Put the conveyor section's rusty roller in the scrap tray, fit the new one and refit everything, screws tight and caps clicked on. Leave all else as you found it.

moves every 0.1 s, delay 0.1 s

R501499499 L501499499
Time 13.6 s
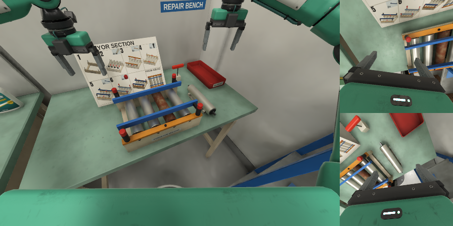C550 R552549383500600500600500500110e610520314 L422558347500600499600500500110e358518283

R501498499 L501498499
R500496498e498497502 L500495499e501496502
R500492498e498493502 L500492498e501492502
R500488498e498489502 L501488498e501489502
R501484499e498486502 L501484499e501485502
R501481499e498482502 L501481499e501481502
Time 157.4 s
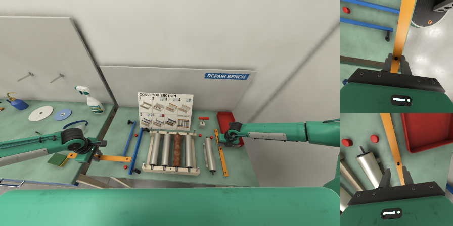C549 R590689334500600500598500482034e644573289 L402659305500600500493500400024e338561253

R488493498500514500500
R491495498500511500500
R492496498500509500500
R493497498500508500500
R488497498500513500503
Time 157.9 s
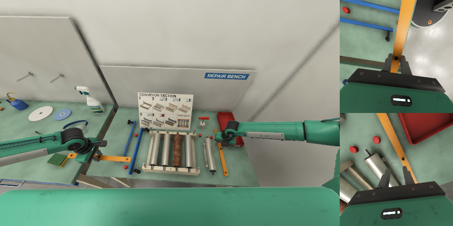C549 R585686334500600500592500461037e643574290 L402659305500600500493500400024e338561252

R481496498500521501500
R475495497500528501503
R472494497500531500500e490507512
R471493496500533500500e488506514
R472493497500533500500
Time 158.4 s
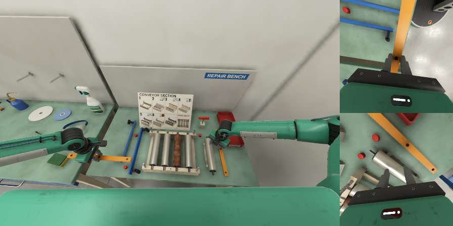C549 R573684333500600500566500425041e640577293 L402658305500600500493500400024e338561252

R472494496500532500505
R472494497500532500500
R471494497500533501500
R471493496500533501500
R472494496500533500504
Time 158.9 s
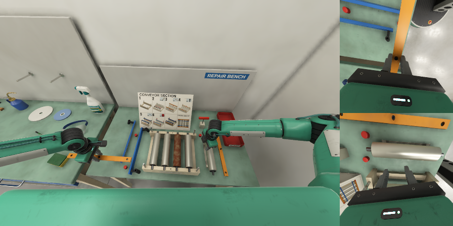C550 R558681332500600500512500401046e634582299 L402659305500600500493500400024e338561252

R472494497500533500500e483511513
R472496497500532500500
R471496497500532500500
R471496496500533500504
R472497496500533500500
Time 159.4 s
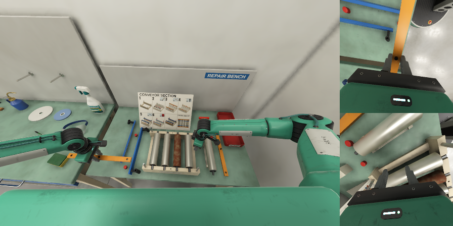C550 R542679331500600500454500411054e626589305 L402658305500600500493500400024e338561252

R473497497500532500500
R474498497501531500500
R478499497501526500503e483511507
R485499497500518501500
R488499498500515501500
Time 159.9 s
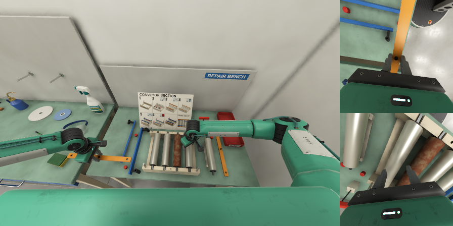C550 R529678330500600500415500447057e616597308 L402659305500600500493500400024e338561252

R485499497500519500500
R479500497500525500504
R474499498500529500500
R475499497500529500500
R479499497500525500500
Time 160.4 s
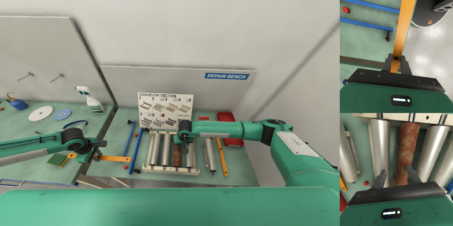C550 R518678329500600500401500487061e608604310 L402659305500600500493500400024e338561252

R487500497500517500500
R494499498
hold
hold
hold
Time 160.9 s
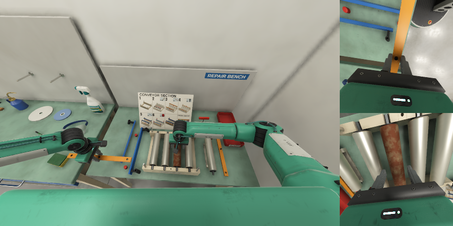C550 R513678328500600500400500508061e602608311 L402659305500600500493500400024e338561252

hold
R501505498
R501512497
R501520497
R501525498
R501522499
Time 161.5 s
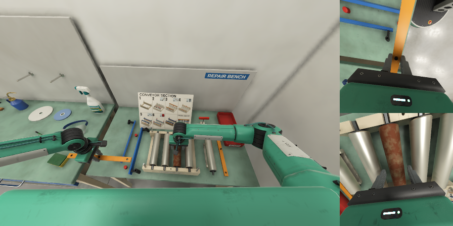C550 R513683328500600499400500507061e602610309 L402659305500600500493500400024e338561252

R501516499e497504499
R501508500
hold
hold
R501499498501500500460
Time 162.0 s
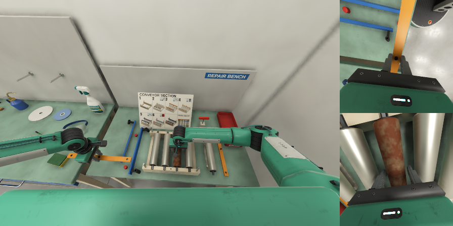C550 R513691328500600500400500507061e601613308 L402659305500600500493500400024e338561252

R501499499501501500460
R501499499500500500460
R501499499500500501490
R501499499500500501490
R501499499500500500490
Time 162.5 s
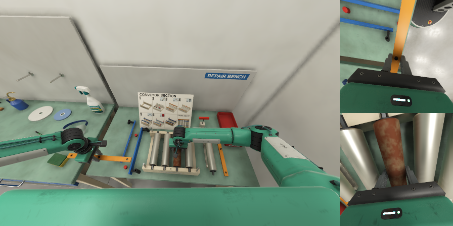C550 R513690328500600500400500507049e601613308 L402659305500600500493500400024e338561252

hold
hold
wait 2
R501491499
R501481499
R501467500
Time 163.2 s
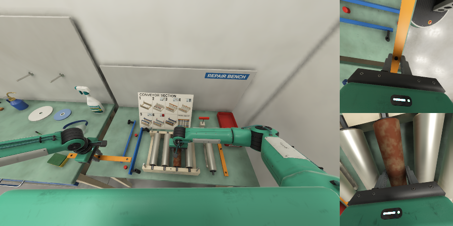C550 R513690327500600500400500507049e601612308 L402659305500600500493500400024e338561252

R504457500
R511458504
R521464509
R532470514
R539474517e530476494
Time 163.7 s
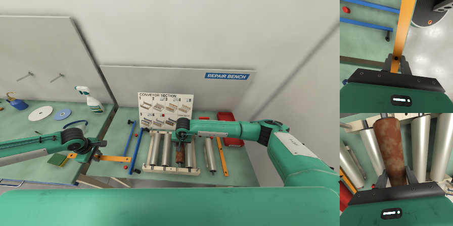C550 R517672330500600500400500507049e607604310 L402659304500600500493500400024e338561252

R535480516e526479494
R526485511e518485495
R516489506
R510492504
R508495503
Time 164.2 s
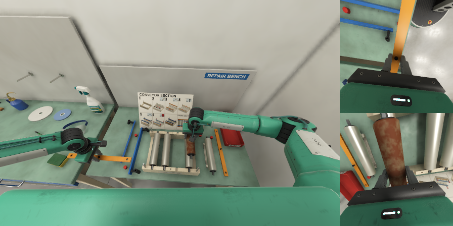C550 R532663337500600500400500507049e619595307 L402658304500600500493500400024e338561252

R508496503
R508496502
R509497503
R515497506
R521497508
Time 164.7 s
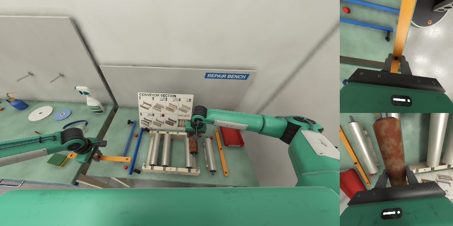C550 R536662339500600500400500507049e622594305 L402659304500600500493500400024e338561252

R520497507
R515498505
R515498506
R518497508
R518497507
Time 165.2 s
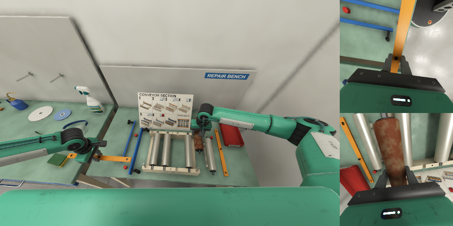C550 R545662343500600500400500507049e627592302 L402659304500600500493500400024e338561252

R516497506
R515498505
R517498507
R526499511
R537500517
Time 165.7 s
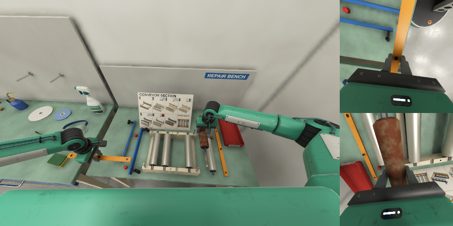C550 R554662347500600500400500507049e631590298 L402659304500600500493500400024e338561252

R546502521e514490489
R549502521e513490489
R544501519e510492491
R535500515e506495494
R522499510e502499498
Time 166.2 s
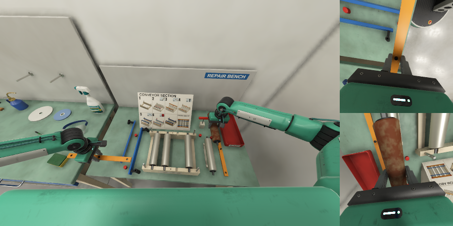C550 R576664358500600500400500507049e638585292 L402658304500600500493500400024e337561252

R513498505e501498500
R507498502
R508498503
R513502505
R519507508
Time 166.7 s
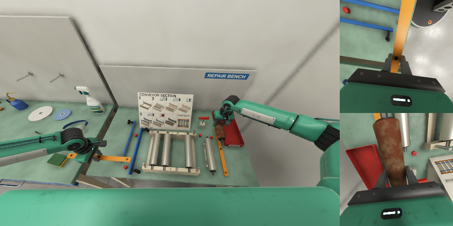C550 R584665362500600500400500507049e639584291 L402658304500600500493500400024e338561252

R529513513
R538517517
R544520519
R545520520
R545520521
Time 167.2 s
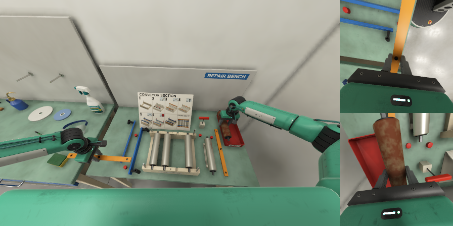C550 R601674369500600499400500507049e639586290 L402658304500600500493500400024e337561252

R544521520
R536523517
R526526512
R514530506
R505531502
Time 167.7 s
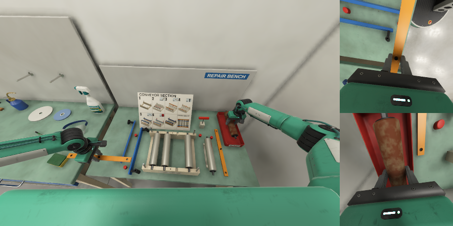C550 R621688379500600500400500507049e632593295 L402658304500600500493500400024e337561252

R500524499
R499515498
R499505499
hold
hold
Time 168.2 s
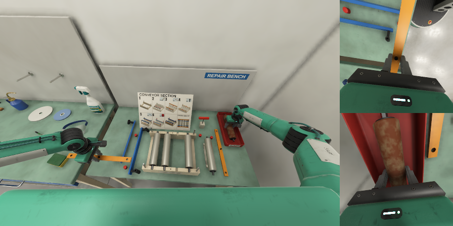C550 R622699380500600500400500507049e626599298 L402658304500600500493500400024e337561252

hold
R500501499500500500513
hold
hold
hold
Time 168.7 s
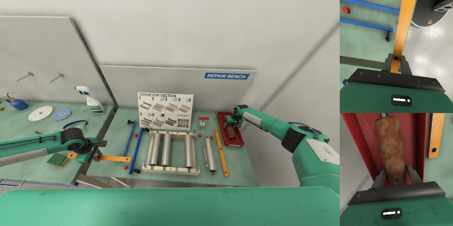C550 R623700380500600500400500507062e626600298 L402658304500600500493500400024e338561252

R500495498
R500487498
R500477498
R499468497500498500500
R495467494500492500500
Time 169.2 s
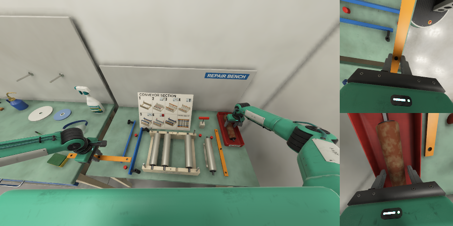C550 R622693380500600500400500507062e628597297 L402658304500600500493500400024e338561252

R490474488500483500500
R486486483500475500500
R483494481500471501500
R482498480500469501500
R482500479500469500500e507494494
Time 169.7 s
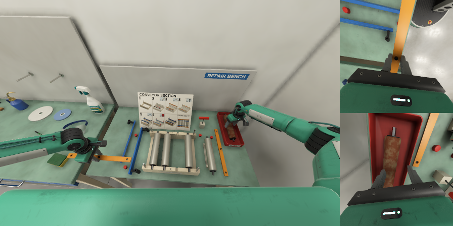C550 R616684373500600500405500468062e637590291 L402658304500600500493500400024e338561252

R482500479500469500500
R481499479500469500500
R481500479500469500500
R482500479500469500500
R482500479499469500500
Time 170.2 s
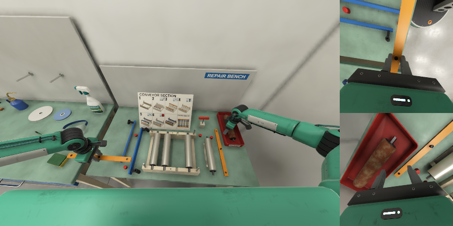C550 R606685362500600501438501421062e641588287 L402658305500600500493500400024e338561252

R482500479500469500500
R482500479500469501500
R482500479500469500500
R481500479500469500500
R481499479500469500500
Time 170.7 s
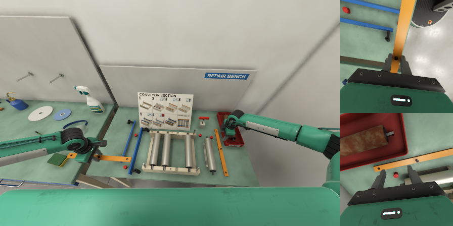C550 R596685352500600501492501400062e643587284 L402658305500600500493500400024e337561252

R482500479499469500500
R483500480500469500500e500497502
R482500480500469500500e499497503
R482500479500469500500e499498502
R481500479500469500500
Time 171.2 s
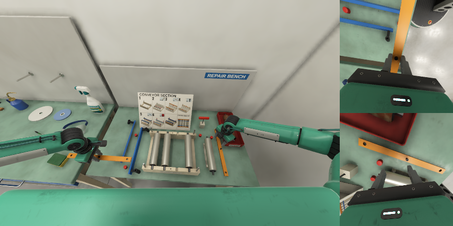C550 R586686341500600500548500412062e644586284 L402658305500600500493500400024e338561252

R482499479500469500500
R482500479500468500500
R482500480500469500500
R482500479500470500500
R482500479500469500500
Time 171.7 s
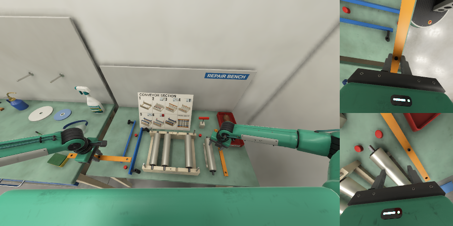C549 R576686331500600501588500453062e643586285 L402659305500600500493500400024e338561252

R483500481500471500500
R486499484499477500500
R491500489499484500500
R496500494
hold
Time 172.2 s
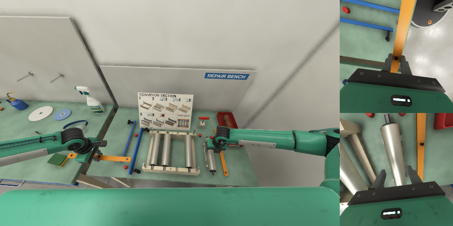C549 R569686324500600500600500493062e641587287 L402659305500600500493500400024e338561252

hold
hold
hold
R501505499
R502512499e496504504
R502520499e494507505
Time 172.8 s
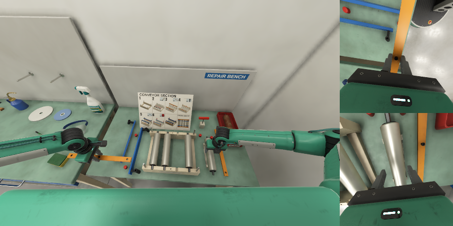C549 R569688323500600500600500493062e641587287 L402659305500600500493500400024e338561252

R500524500e492511505
R500522499e493511504
R500516499501500500500
R501508499
R501502499
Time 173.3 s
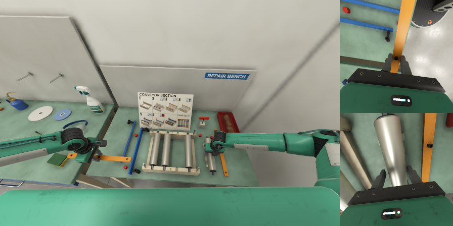C550 R569698323500600500600500493062e638591289 L402658305500600500493500400024e338561252

hold
R500499499500500500460
R501499499500500500460
R501499499500500500460
R500499499500500500490
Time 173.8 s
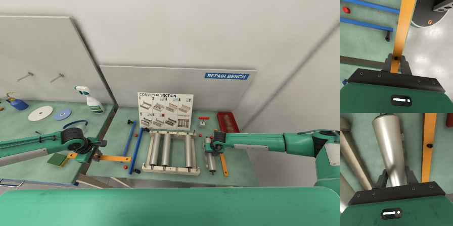C549 R569698323500600500600500493049e638592289 L402658305500600500493500400024e338561252

R500499499500500500490
R500499499500500500490
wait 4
R500491499
R499482499
R496468500
R491457499
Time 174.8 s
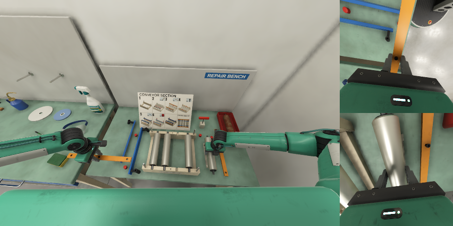C550 R569694323500600500600500493049e639590288 L402658304500600500493500400024e337561252

R481453501
R471455501
R463460502
R460464503
R462474502e477499527
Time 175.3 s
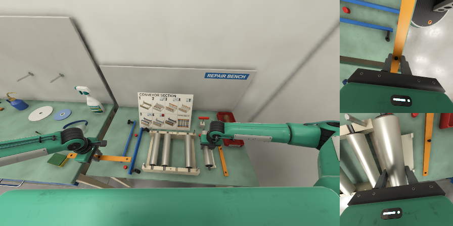C550 R555672324500600500600500492049e637585293 L402658305500600500493500400024e338561252

R467483501e478500524
R477491500e483502517
R486496499e489503510 L501498498
R485498499e488505510
R478499500e481507514
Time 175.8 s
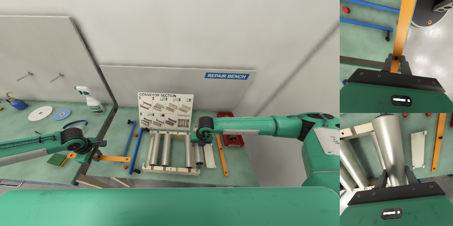C550 R541667325501600500600499492049e628585303 L402658304500600500493500400024e338561252

R466502502e471510520
R456506503e461514524
R452509502e457517523
R455512502e459518518
R466519501501500501500e466517511
